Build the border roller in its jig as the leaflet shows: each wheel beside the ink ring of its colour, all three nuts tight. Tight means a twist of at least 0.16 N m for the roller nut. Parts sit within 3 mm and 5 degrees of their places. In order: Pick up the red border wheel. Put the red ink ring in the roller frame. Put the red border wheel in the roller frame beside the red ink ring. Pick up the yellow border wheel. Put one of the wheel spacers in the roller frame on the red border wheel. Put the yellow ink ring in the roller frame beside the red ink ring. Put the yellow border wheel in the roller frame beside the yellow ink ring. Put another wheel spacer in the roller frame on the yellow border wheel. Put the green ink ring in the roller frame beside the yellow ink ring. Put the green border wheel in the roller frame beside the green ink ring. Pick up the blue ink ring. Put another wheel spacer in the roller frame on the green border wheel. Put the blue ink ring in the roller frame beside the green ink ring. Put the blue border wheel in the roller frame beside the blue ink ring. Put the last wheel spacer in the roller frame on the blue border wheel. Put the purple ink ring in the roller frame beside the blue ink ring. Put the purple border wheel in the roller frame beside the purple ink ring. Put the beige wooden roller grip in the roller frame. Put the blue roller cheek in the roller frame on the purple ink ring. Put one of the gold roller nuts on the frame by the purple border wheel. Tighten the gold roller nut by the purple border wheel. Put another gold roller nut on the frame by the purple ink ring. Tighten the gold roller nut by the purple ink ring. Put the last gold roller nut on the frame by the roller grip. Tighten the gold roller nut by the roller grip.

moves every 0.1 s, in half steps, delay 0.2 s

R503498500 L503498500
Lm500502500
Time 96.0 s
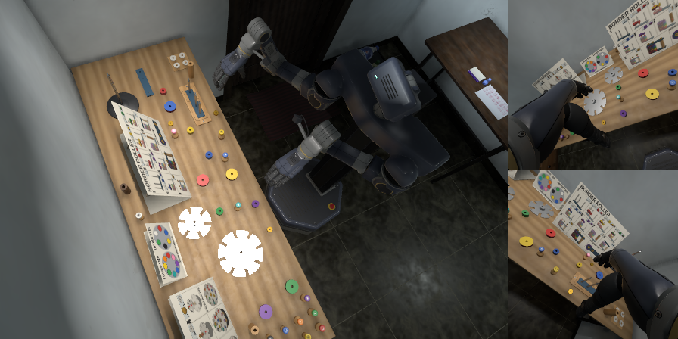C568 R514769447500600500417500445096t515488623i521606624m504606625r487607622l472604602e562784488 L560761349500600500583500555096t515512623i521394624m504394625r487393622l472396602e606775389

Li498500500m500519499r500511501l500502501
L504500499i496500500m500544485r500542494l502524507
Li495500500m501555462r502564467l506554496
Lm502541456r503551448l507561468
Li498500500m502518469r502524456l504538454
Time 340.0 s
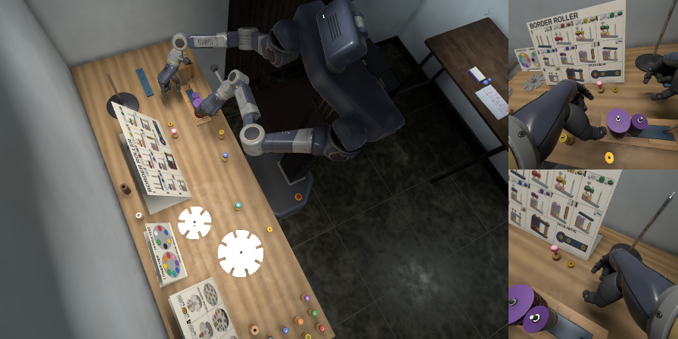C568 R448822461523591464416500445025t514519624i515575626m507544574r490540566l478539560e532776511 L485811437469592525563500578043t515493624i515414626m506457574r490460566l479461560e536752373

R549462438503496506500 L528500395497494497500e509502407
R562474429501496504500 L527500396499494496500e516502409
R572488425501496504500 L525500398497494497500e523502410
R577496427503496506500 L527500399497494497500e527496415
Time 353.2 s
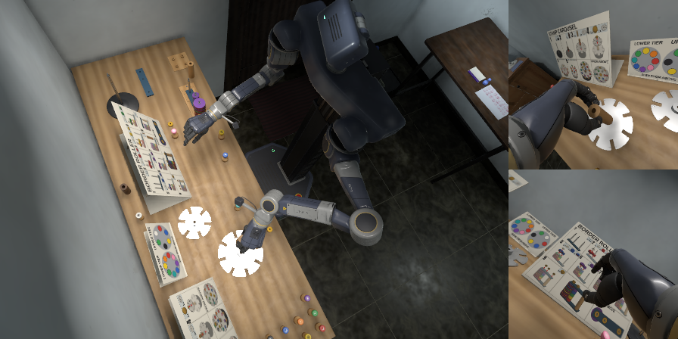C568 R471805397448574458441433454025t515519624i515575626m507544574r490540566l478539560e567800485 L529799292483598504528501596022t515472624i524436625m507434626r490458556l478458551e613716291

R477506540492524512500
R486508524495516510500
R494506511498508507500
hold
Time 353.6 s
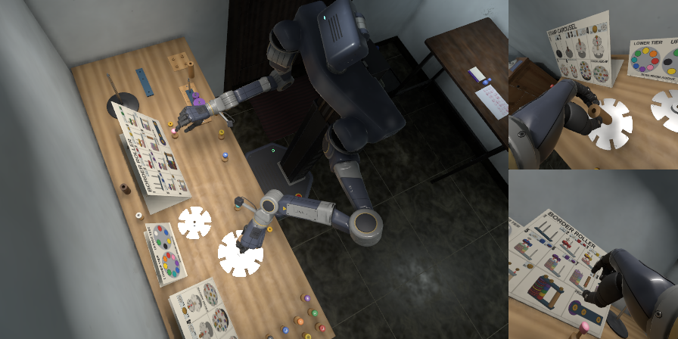C568 R463805407433566465441425470025t515519624i515575626m507544574r490540566l478539560e577802476 L529799292483598505528500596022t515473624i524437625m507435625r490457556l478458551e613716291

hold
hold
hold
hold
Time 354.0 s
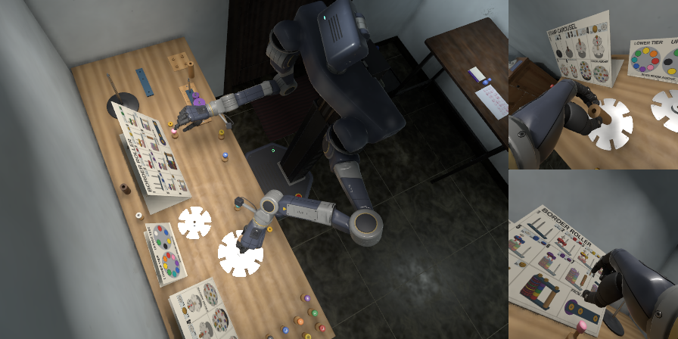C568 R463805408431564466442423472025t515519624i515575626m507544574r490540566l478539560e578802474 L529799292483598505528500596022t515473624i524437625m507435625r490457556l478458551e613716291

hold
L501500501
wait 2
L501498501
Le506516497
Le514536495
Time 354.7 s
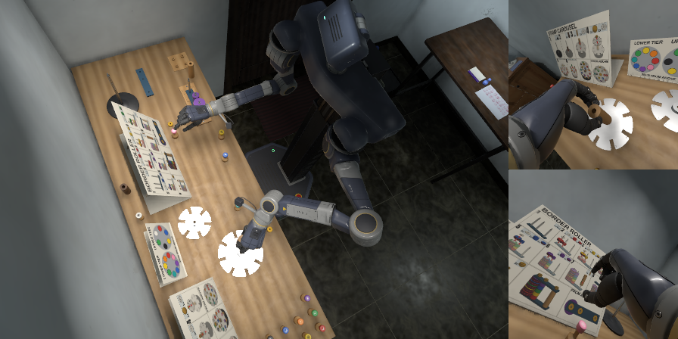C568 R463805408431564466442423472025t515519624i515575626m507544574r490540566l478539560e578802474 L529799292483598505528500596022t515473624i524437625m507435625r490457556l478458551e613716291

Le517544495
hold
Le504514499
Lt501492498i499503499
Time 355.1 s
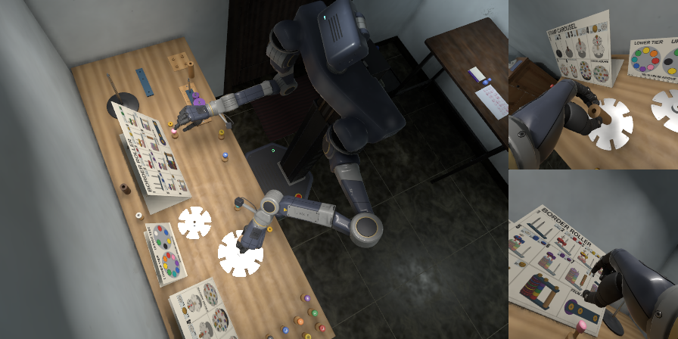C568 R463805408431564466442423471025t515519624i515575626m507544574r490540566l478539560e578802474 L529799292483598505528500596022t515473624i524437625m507435625r490457556l478458551e616723290

hold
Lm499504499
hold
B500498499
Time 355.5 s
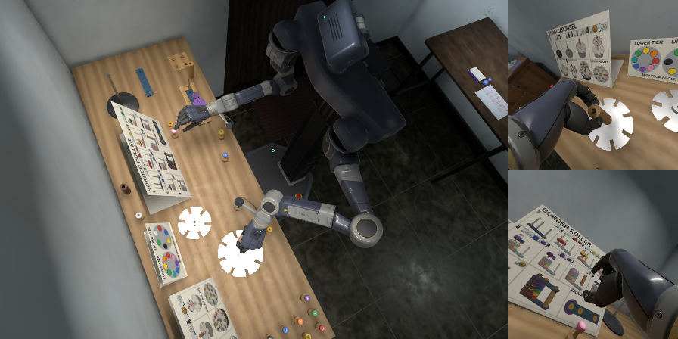C568 R463805408431564466442423472025t515519624i515575626m507544574r490540566l478539560e578801474 L529799292483598505528500596022t516473624i524437625m507435625r490457556l478458551e616724290

B502491494
B504480486
B506469478
B508460471
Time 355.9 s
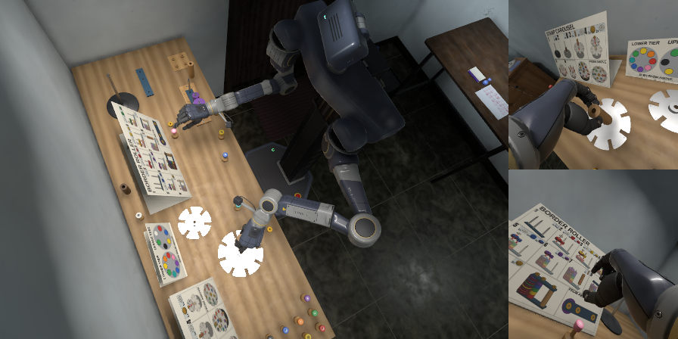C568 R461805413430564468442423472025t515519624i515575626m507544574r490540566l478539560e577802478 L525799296483598506530500595022t516472624i524436625m506435625r490457556l478458551e610724293

B510452465
B511445461
B511440458
B511437456
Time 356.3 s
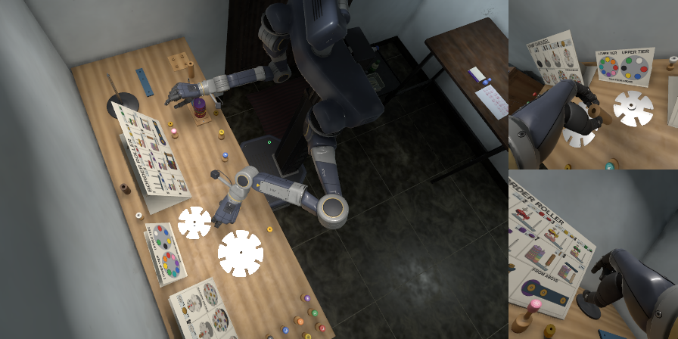C568 R447806446428564475439423479025t515519624i515575626m507544574r490540566l478539560e570801498 L499799323484598507540500592022t516472624i524436625m506435625r490457556l478458551e584724310

B511437455
B511438455
B510441457
B510446461
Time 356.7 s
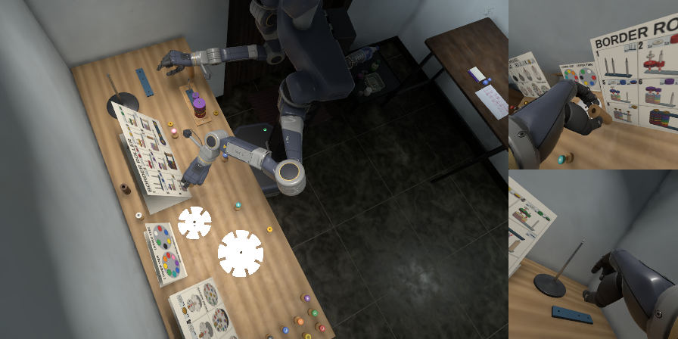C568 R436805491425564485437423488025t515519624i515575626m507544574r490540566l478539560e565801525 L470799362485598509552500585022t516472624i524436625m506435625r490457556l478458551e553724337

B509452466
B508460472
B506470479
B504481486
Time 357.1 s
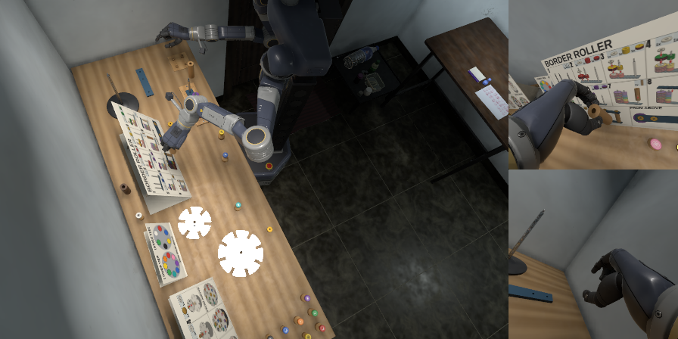C568 R432806524424564493436423494025t515519624i515575626m507544574r490540566l478539560e564801542 L453799392486599510560500580022t516472624i524436625m506435625r490457556l478458551e535724356

Lt499492498m500505498 B502492493
hold
hold
hold
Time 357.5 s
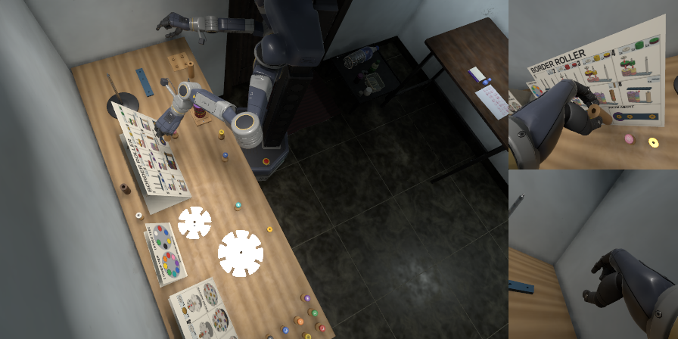C568 R432805536423564495436423496025t515519624i515575626m507544574r490540566l478539560e564801551 L448799403486599511563500577022t515472624i524436625m506435625r490457556l478458551e527724366

hold
hold
hold
hold
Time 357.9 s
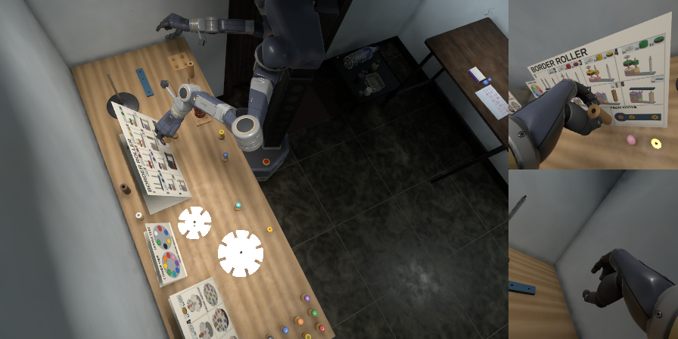C568 R432805535423564496436423496025t515519624i515575626m507544574r490540566l478539560e564802551 L448799402486598511563500577022t515472624i524436625m506435625r490457556l478458551e527724366

hold
L506494521500496500500
L509488548500494500500
L514484574500494500500e444504522
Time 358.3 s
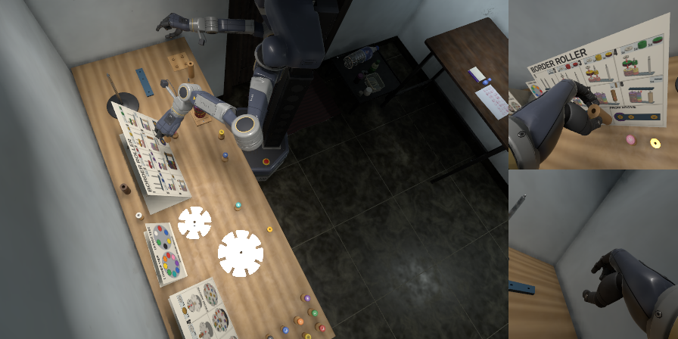C568 R432805535423564496436423496025t515519624i515575626m507544574r490540566l478539560e564802551 L448799404486598511562500578022t515472624i524436625m506435625r490457556l478458551e525724367

L519482589500492500500e431502528
L523482596500492500500e422506536
L526486599500494500500e416514548
L527486597500494500500e414516557
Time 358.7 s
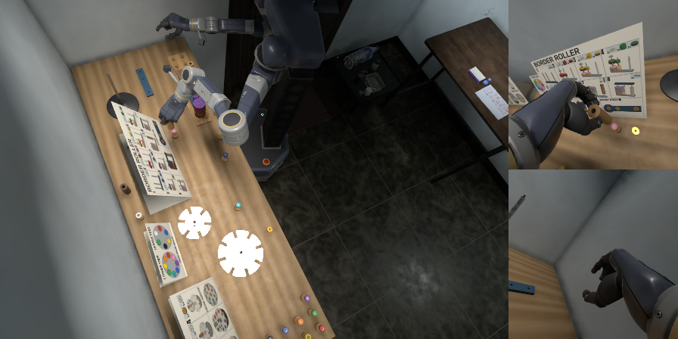C568 R432805535423564496436423496025t515519624i515575626m507544574r490540566l478539560e564802551 L452795422486598510558500582022t515472624i524436625m506435625r490457556l478458551e511725373

L527484597500494500500e414514569
L526484596499494499500e418518576
L525484594500494497500e423500587
L523486593501494499500e429464600
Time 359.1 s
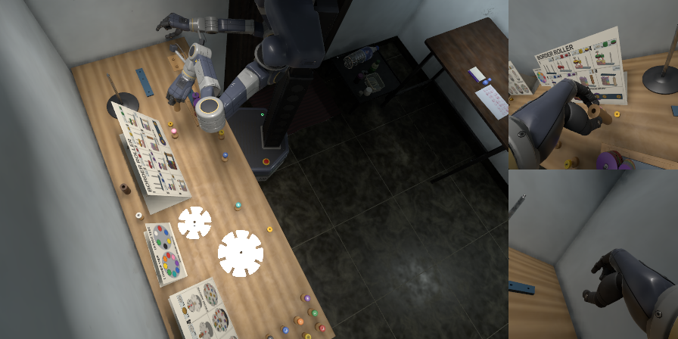C568 R432805535423564496436423496025t515519624i515575626m507544574r490540566l478539560e564801551 L456792441485598509554500584022t515472624i524436625m506435625r490457556l478458551e497728383

L520484593500492500500e438444609
L520484593500492500500e451440616
L523486593500494500500e467438615
L522488583501494499500e480456603
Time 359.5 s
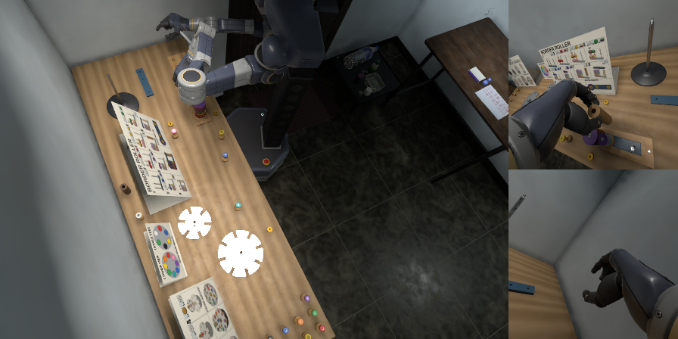C568 R432805535423564496436423496025t515519624i515575626m507544574r490540566l478539560e564801551 L462789464485598508549500587022t515472624i524436625m506435625r490457556l478458551e478719411

L520494572501494499500e489472589
L512508546e495484559
L506518519500498500500e497494530
L503512503
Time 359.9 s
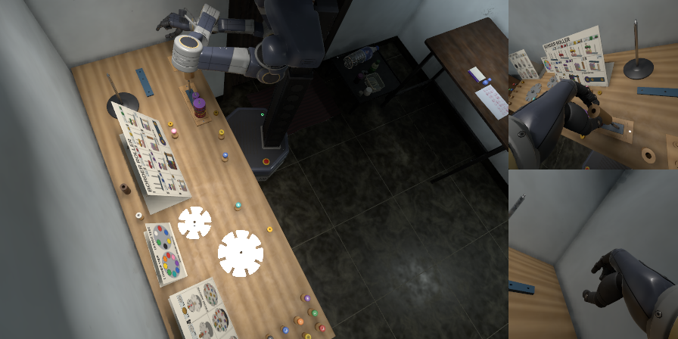C568 R432805536423564495436423496025t515519624i515575626m507544574r490540566l478539560e564802551 L465788480485599507545500589022t515472624i524436625m506435625r490457556l478458551e475711431

hold
hold
hold
L503500500
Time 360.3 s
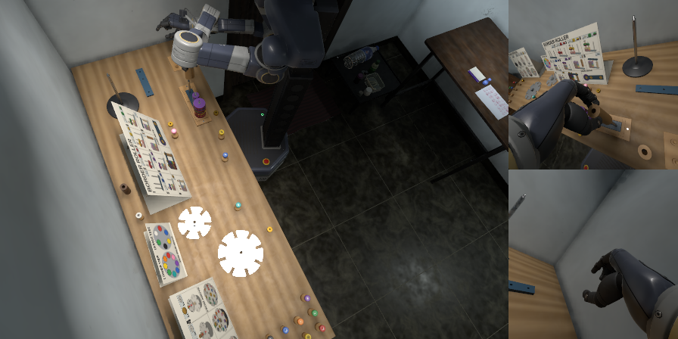C568 R432805535423564495436423496025t515519624i515575626m507544574r490540566l478539560e564801551 L465790481485599507544500590022t515472624i524436625m506435625r490457556l478458551e475711433

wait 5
L503498497
hold
L501498499
hold
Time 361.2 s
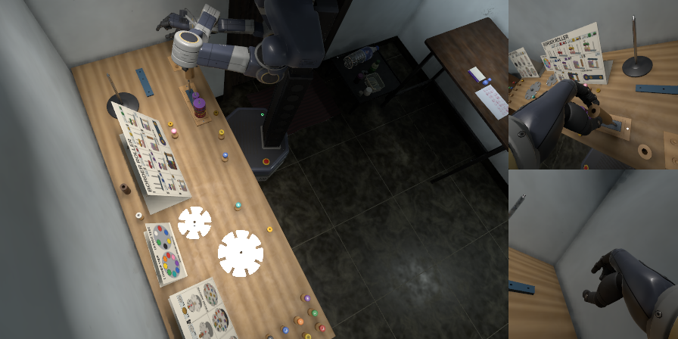C568 R432805535423564495436423496025t515519624i515575626m507544574r490540566l478539560e564801551 L465790480485599507545500590022t515472624i524436625m506435625r490457556l478458551e475711432

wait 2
L503502497
L502504496
L502504496503500500500
L502506496
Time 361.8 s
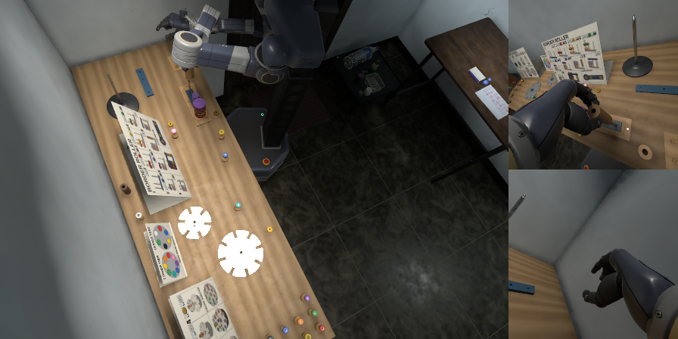C568 R432805535423564495436423496025t515519624i515575626m507544574r490540566l478539560e564801551 L465791480485599507544500590022t515472624i524436625m506435625r490457556l478458551e475712432

L503508497500500500500
L503508497
L503508497
L501508499
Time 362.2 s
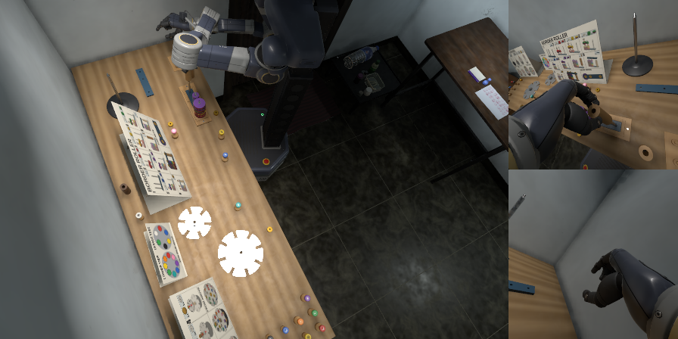C568 R432805535423564495436423496025t515519624i515575626m507544574r490540566l478539560e564801551 L465792480485598508545500590022t515472624i524436625m506435625r490457556l478458551e474713432

L503508500
L503508500
L504508499
L503510497
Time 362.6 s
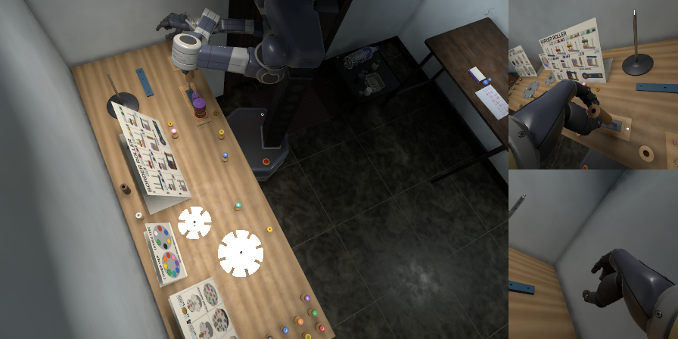C568 R432805535423564495436423496025t515519624i515575626m507544574r490540566l478539560e564801551 L465795480485598508545500590022t515472624i524436625m506435625r490457556l478458551e474714432

L501510499t501492498
L501510499
L501510499
L503498500
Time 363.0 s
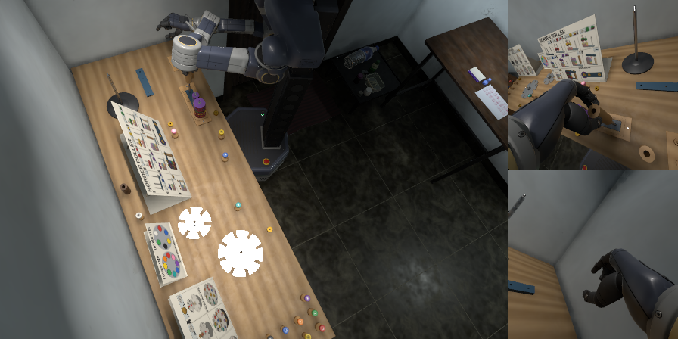C568 R432805535423564495436423496025t515519624i515575626m507544574r490540566l478539560e564801551 L465797479485599508545500590022t515473624i524436625m506435625r490457556l478458551e474715432

hold
hold
hold
hold
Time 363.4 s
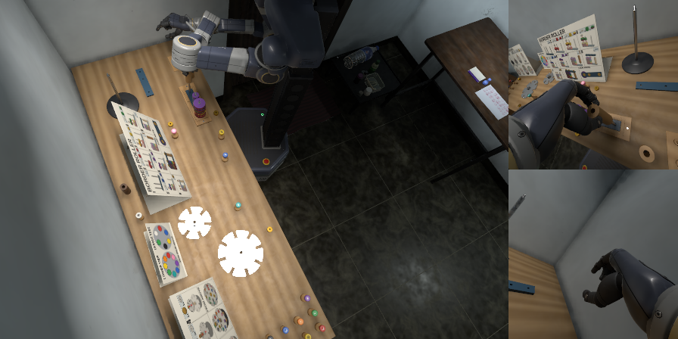C568 R432805535423564495436423496025t515519624i515575626m507544574r490540566l478539560e564801551 L465797480485598508545500590021t515472624i524437625m506435625r490457556l478458551e474716432

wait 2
L501500499
L502500496
L503500497
L504502499
hold
L504500502
L503502503
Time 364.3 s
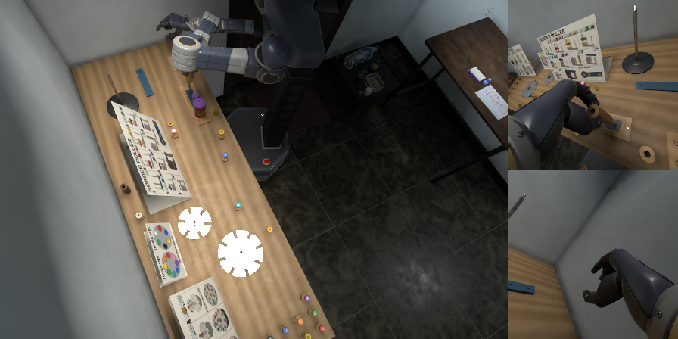C568 R432805535423564495436423496025t515519624i515575626m507544574r490540566l478539560e564801551 L466797479485598508544500590021t515472624i524437625m506435625r490457556l478458551e474716432

hold
L500500500
L500500500
L499500499
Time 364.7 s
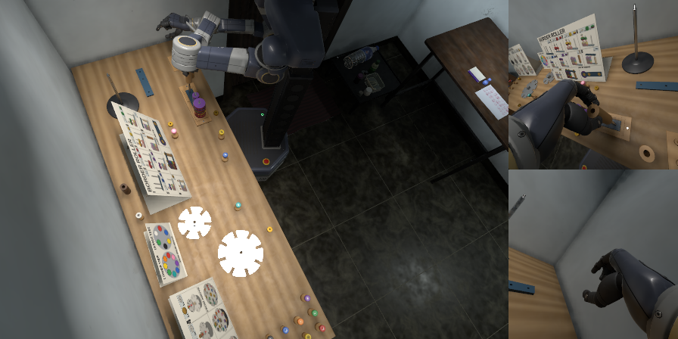C568 R432805535423564495436423496025t515519624i515575626m507544574r490540566l478539560e564801551 L466797480484598508544500590021t515472624i524437625m506435625r490457556l478458551e474717433

hold
L501502499
L503500497t499492499i500502500
L504500496
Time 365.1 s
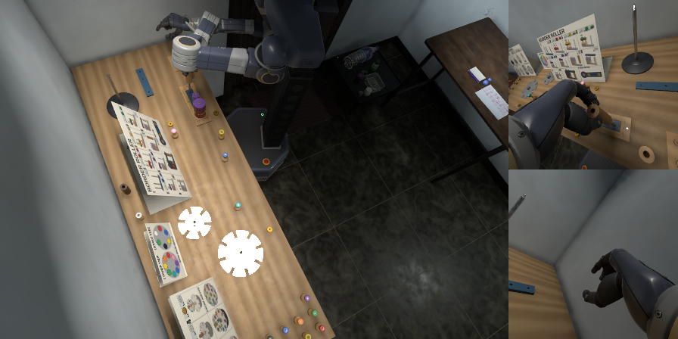C568 R432805535423564495436423496025t515519624i515575626m507544574r490540566l478539560e564801551 L465797480485598508545500590021t515472624i524437625m506435625r490457556l478458551e474717432

hold
hold
L501500501
hold
L503502500
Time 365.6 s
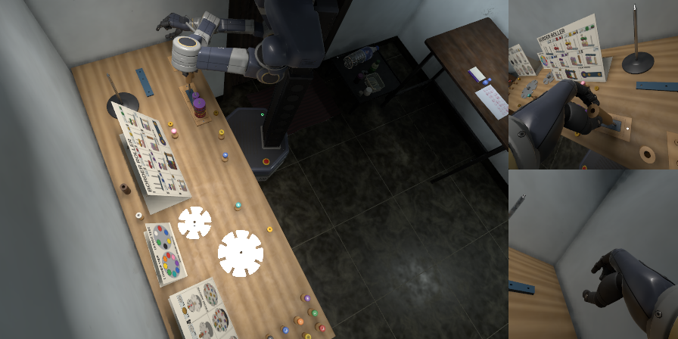C568 R432805535423564495436423496025t515519624i515575626m507544574r490540566l478539560e564801551 L465797479485598508545500590021t515472624i524437625m506435625r490457556l478458551e474716432

hold
hold
L501496499
L501492499
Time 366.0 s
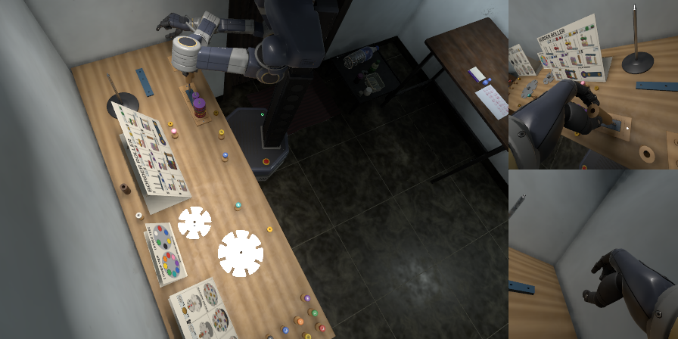C568 R432805535423564495436423496025t515519624i515575626m507544574r490540566l478539560e564801551 L465797479485598508544500590021t515472624i524437625m506435625r490457556l478458551e474717432

hold
hold
L503498500
hold
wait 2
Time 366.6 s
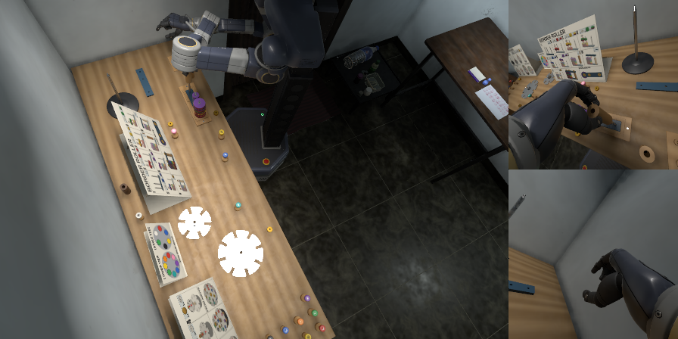C568 R432805535423564495436423496025t515519624i515575626m507544574r490540566l478539560e564801551 L465796480485598508545500590021t515472624i524437625m506435625r490457556l478458551e474716432

hold
L501498501
L503500503
L503504503
L503508500
L501508499
L501506499
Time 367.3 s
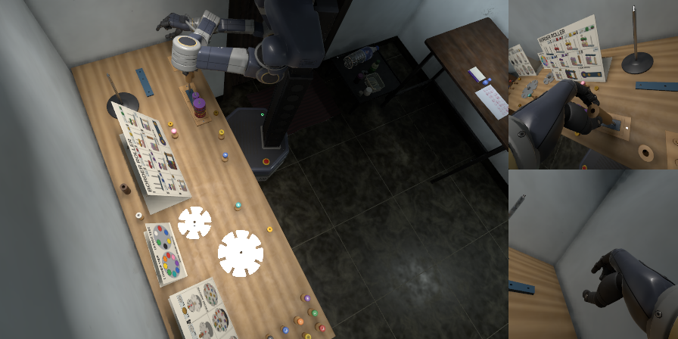C568 R432805535423564495436423496025t515519624i515575626m507544574r490540566l478539560e564801551 L465797480485598508544500590021t515472624i524437625m506435625r490457556l478458551e473717433

hold
hold
hold
L501518499
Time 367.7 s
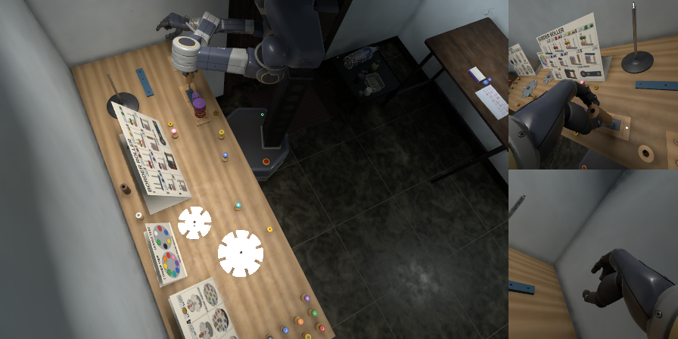C568 R432805535423564495436423496025t515519624i515575626m507544574r490540566l478539560e564801551 L465798480485599508544500590021t515472624i524437625m506435625r490457556l478458551e473718433

L500540500
L499552501e495530513
L499556501e496530517
L500556500e497532514
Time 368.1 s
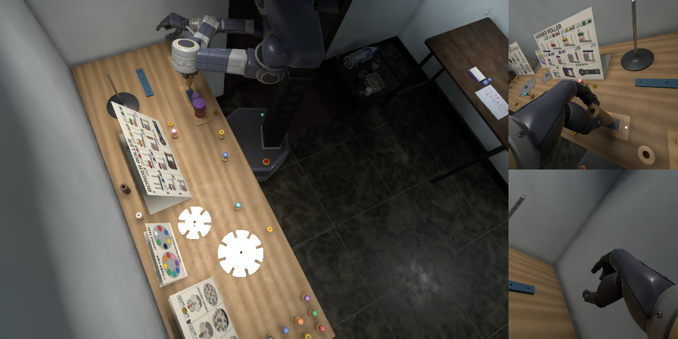C568 R432805535424564495436423496025t515519624i515575626m507544574r490540566l478539560e564802551 L465806480485599508545500590021t515472624i524437625m506435625r490457556l478458551e473722434

L501554499e498536513
L501548499e498532510
L503538500
L503520500
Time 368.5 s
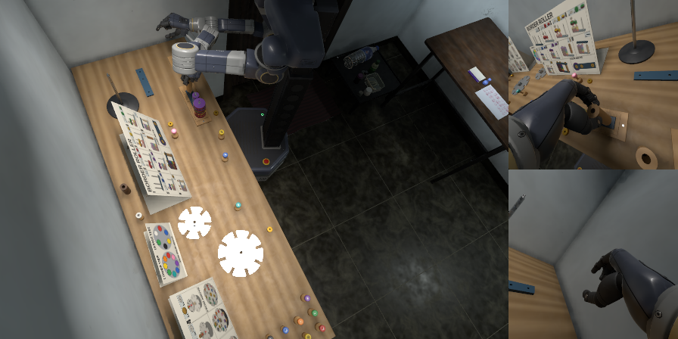C568 R432805535423564495436423496025t515519624i515575626m507544574r490540566l478539560e564802551 L464818480485599508545500590021t515472625i524437625m506435625r490457556l478458551e472730437

hold
L501498499
hold
Lt500494498m500503499
Lt500498500i500501500m500501500
Lt500501500i500499500m500499500
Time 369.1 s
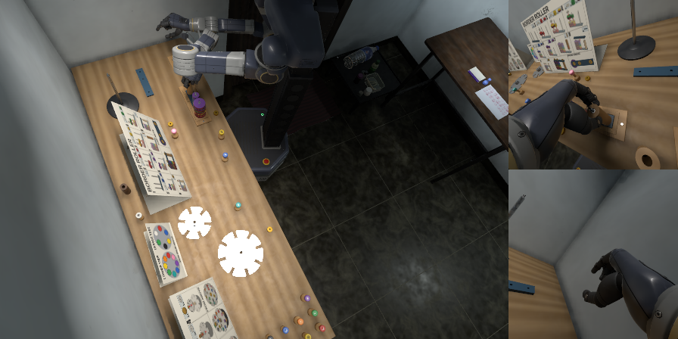C568 R432805535423564495436423496025t515519624i515575626m507544574r490540566l478539560e564802551 L465821480485598508545500590021t515472625i524437625m506435625r490457556l478458551e472732438

Lt500502500i500498500m500498500
Lt500503500i500496500m500497500
Lt500504500i500495500m500496500
Lt500506500i500491500m500494500r500502503l500502504
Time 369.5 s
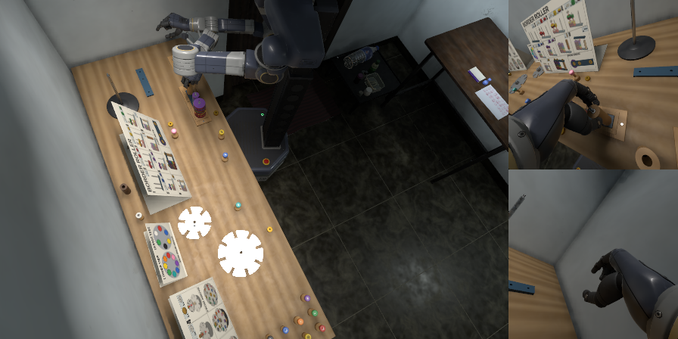C568 R432805535423564495436423496025t515519624i515575626m507544574r490540566l478539560e564802551 L465821480485598508545500590025t514474625i524435626m506433625r490457556l478458551e472732438

Lr500502506l500501503
Lr500501504l501502506
Lt501501500r500500502l501500503
Lr500500502l500500503
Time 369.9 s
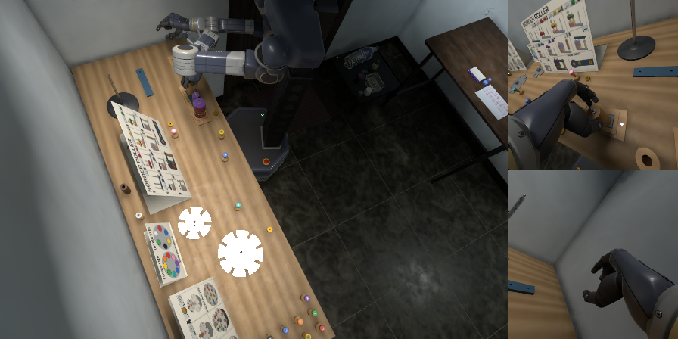C568 R432805535423564495436423496025t515519624i515575626m507544574r490540566l478539560e564802551 L465821480485598508545500590038t514480625i524426626m506426625r490459561l478460555e472732438

Ll500500502
L501496499r500500502
L503482500r500500502
L503464500r500500502l500500501
L497458500500502500500r500500502
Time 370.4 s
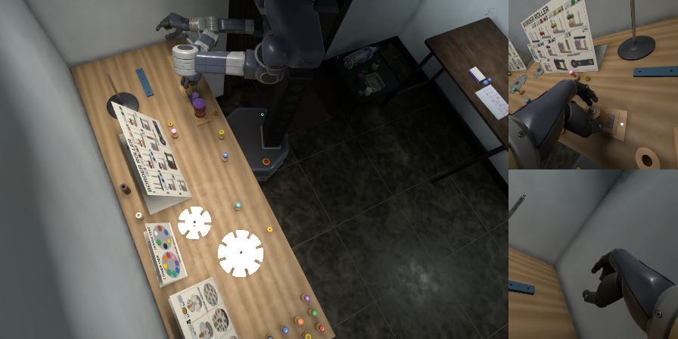C568 R432805535423564495436423496025t515519624i515575626m507544574r490540566l478539560e564802551 L465820480485598508544500590039t515480625i524426626m506426625r490459563l478460558e472731438

L489462500500504500500
L469482502499510499500r500501501e502476493
L447506505497516497500r500501501l501501501e500488494
L428524507497522494500e500502494
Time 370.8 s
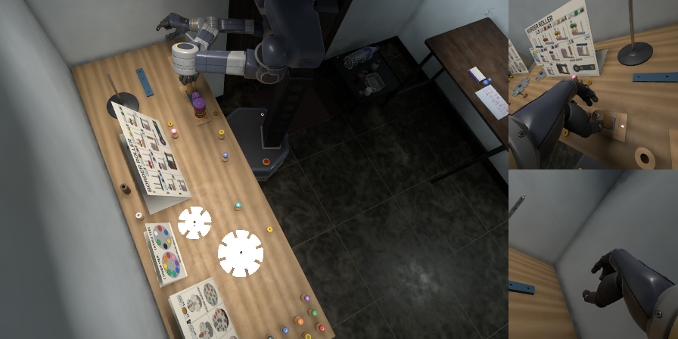C568 R432805535423564495436423496025t515519624i515575626m507544574r490540566l478539560e564802551 L463813481485598508546500589039t515480625i524426626m506426625r490459565l478460559e472727435

L416534507497526494500e500512494
L410538509497526494500e499520501
L409538513497526494500e498524510
L410538518496528496500e499530523
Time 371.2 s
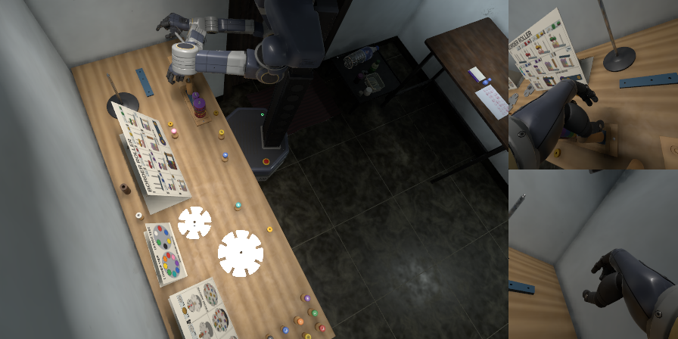C568 R431806535423564495436423496025t515519624i515575626m507544574r490540566l478539560e564802551 L445818482491599508561499579039t515480625i524426626m506426625r490460566l479461560e472728435

L411538522494528497500e500536530
L413532526494528497500e503534533
L415530526494530497500e504538540
L421532527493530498500e510542543
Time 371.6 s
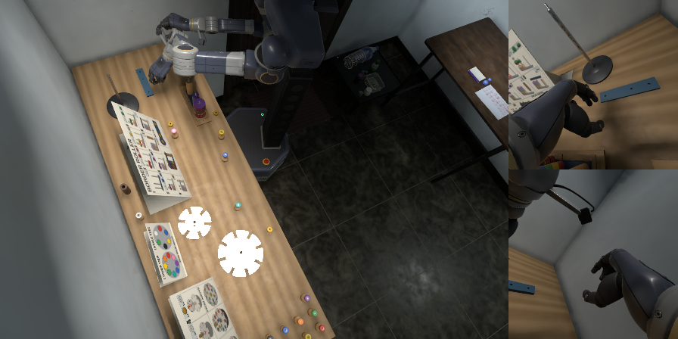C568 R432805535423564495436423496025t515519624i515575626m507544574r490540566l478539560e564802551 L425827487497600505576499565039t515480625i524426626m506426625r490460566l479461560e472735441

L433534524494528500500e511548547
L458536517496520501500
L483534508499512501500
L497522503
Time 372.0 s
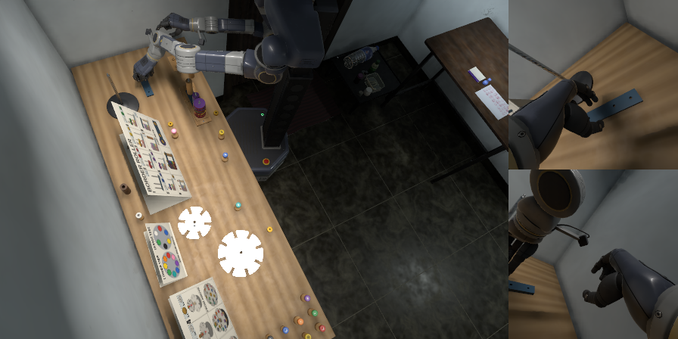C568 R432805535424564495436423496025t515519624i515575626m507544574r490540566l478539560e564801551 L408834492500600500588500547039t515480625i524426626m506426625r490460566l479461560e474744450

hold
hold
hold
hold
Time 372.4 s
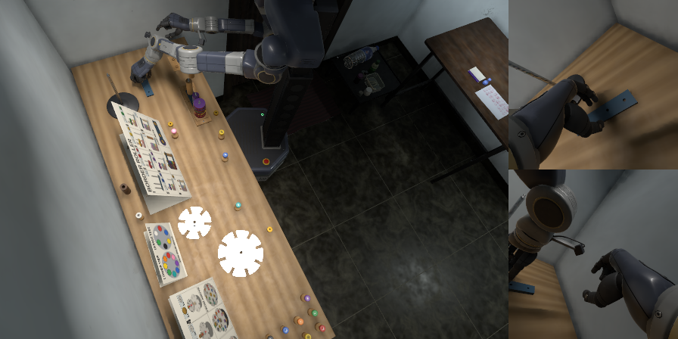C568 R432805535423564495436423496025t515519624i515575626m507544574r490540566l478539560e564801551 L407838493500600500590500544039t515480625i524426626m506426625r490460566l479461560e475747452

Lt500503501i499496501m500504498
Lt500513502i497485502m499517487
Lt500523500i494476500m499529467
Lt500526498i493475497m500524458
Lt500520497i494483496m501512465
